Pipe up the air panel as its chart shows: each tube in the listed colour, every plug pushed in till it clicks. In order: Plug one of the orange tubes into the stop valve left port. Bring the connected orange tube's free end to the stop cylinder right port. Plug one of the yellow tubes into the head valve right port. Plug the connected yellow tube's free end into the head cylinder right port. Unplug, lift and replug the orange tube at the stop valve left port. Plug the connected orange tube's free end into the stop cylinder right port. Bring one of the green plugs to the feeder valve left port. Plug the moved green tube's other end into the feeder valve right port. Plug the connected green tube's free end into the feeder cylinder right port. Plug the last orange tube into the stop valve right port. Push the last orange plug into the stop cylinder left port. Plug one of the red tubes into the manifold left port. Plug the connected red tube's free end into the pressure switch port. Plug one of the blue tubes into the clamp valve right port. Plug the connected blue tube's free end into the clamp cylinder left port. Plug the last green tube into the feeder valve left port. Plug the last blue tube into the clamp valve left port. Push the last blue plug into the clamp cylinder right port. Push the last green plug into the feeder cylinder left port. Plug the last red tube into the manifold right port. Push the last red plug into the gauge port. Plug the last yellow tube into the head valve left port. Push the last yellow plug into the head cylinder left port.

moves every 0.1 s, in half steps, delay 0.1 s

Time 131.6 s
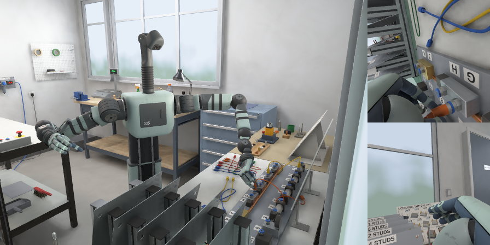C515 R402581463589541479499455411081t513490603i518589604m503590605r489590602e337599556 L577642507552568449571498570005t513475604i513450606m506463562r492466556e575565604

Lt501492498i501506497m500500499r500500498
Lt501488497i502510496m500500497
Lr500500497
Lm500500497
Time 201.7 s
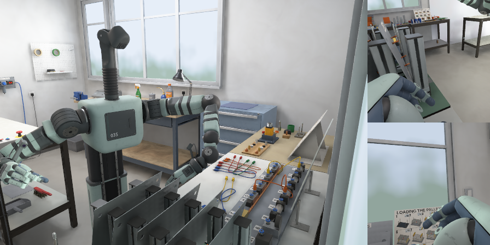C515 R403582404591541502522455414017t513519605i513560605m505537562r492534555e318601477 L485628487443573537556502583016t513481605i513440606m505464562r492466556e532558552

hold
hold
hold
hold
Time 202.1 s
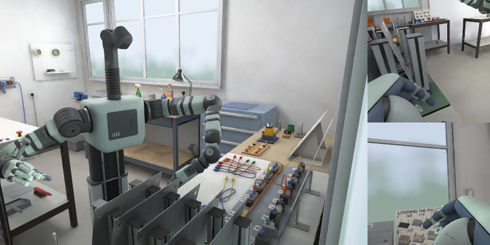C515 R406581405591541502522454414017t513519605i513560605m505537562r492534555e318601477 L486628489442573536556503583016t513481605i513440606m505464562r492466556e532558552

hold
hold
L504504505
L507526508500498500500
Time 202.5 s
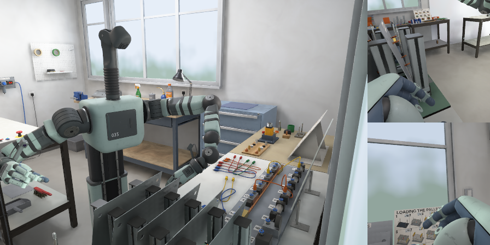C515 R405581404591541502522455414017t513519605i513560605m505537562r492534555e318601477 L486628488443573536556503583016t513481605i513440606m505464562r492466556e532558552

L508550509
L508556506500498500500
L504548505
L500528503
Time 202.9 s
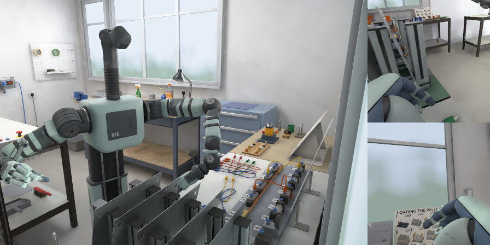C515 R405581405591541502522454414017t513519605i513560605m505537562r492534555e318601477 L487637489442573536555502584016t513481605i513440606m505464562r492466556e532563550

hold
hold
hold
L484510518t500498500i500503500
